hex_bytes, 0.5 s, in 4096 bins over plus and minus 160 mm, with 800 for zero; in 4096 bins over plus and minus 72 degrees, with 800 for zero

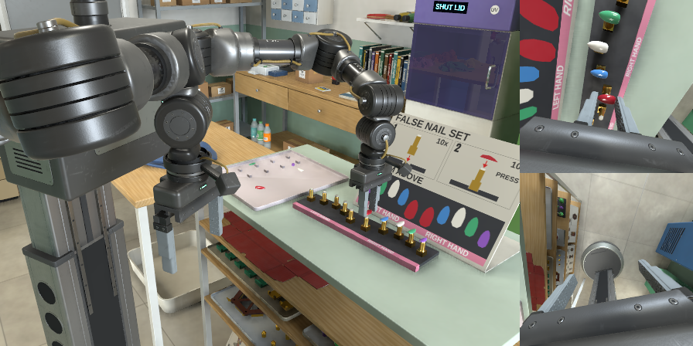R -106 392 612, 0 100 0, -49 0 -87, 110. L 276 561 1042, 1 100 0, -78 1 -63, 31. Base. Camera 1489, 0 40 92, 100 1 0

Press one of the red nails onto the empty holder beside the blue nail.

8008008008008008000007F9809893800800800C50800800800
